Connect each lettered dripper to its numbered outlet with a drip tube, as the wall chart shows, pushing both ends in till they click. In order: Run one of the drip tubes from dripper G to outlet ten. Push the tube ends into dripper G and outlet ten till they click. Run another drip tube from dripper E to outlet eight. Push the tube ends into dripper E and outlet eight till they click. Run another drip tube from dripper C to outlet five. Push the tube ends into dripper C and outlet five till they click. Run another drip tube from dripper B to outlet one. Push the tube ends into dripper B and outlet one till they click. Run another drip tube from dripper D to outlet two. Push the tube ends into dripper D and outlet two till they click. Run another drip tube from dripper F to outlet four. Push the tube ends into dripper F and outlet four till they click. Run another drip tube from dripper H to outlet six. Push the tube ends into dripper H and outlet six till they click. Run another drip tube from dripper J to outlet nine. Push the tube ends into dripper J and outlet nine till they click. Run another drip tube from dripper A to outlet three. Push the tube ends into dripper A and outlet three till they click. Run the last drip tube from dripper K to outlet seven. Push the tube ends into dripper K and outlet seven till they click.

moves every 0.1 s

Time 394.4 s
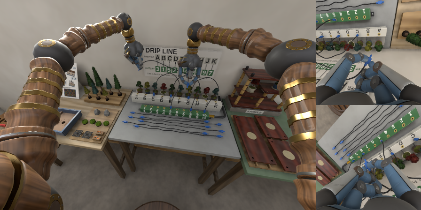C543 R543607421499599485505516599000t500532625i508500673m500472567r481500679e593534335 L465599459519597511418522447000t500467624i513500676m500527567r485499676e410540356

R434507509502511500500e448515516 L496507498508494490500
R435512507505505499500e451515514 L497512496508497490500
R436518504511501499500e468506507 L496518493507499490500
R438521499517500498500e482497502 L495522490507500490500
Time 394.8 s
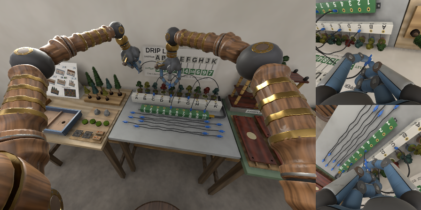C543 R515614424500600495513505599000t500532624i508500673m500472567r480500679e575538340 L464605458532592522425539447000t500467624i513500676m500527567r485499676e393545351

R440524495520500498500e486494500 L495524486507500490500
R441527492522499498500e484495500 L495527482507500490500
R442531490523499498500e479495500 L495532479507500489500
R444534489524499498500e471495500 L494537478507500489500
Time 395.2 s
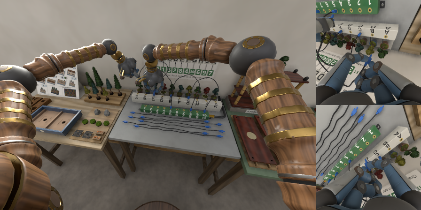C543 R490626424504596526512473596000t500532624i508500673m500472567r480500679e567534340 L462617451545583532432555452000t500467625i513500676m500527567r485499676e375556342

R450539487526499497500 L494541477508500488500
R458542486528499497500 L495542478509500487500
R473539487528499497500 L498539483508500489500e478548477
R488535490527499497500 L501535489505500492500
